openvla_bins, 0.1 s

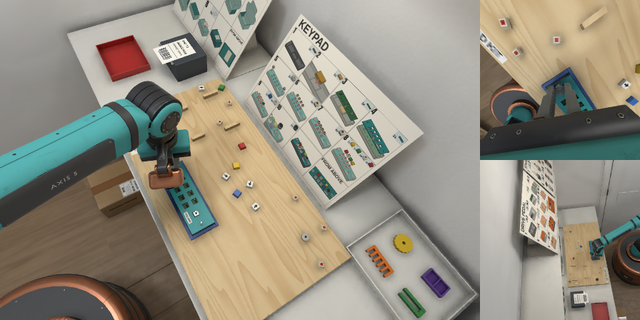R -177 13 731, -7 48 88, 98 -12 14, 18. Camera 721, 7 -48 -87

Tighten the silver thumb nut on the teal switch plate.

128 128 128 126 139 148 0
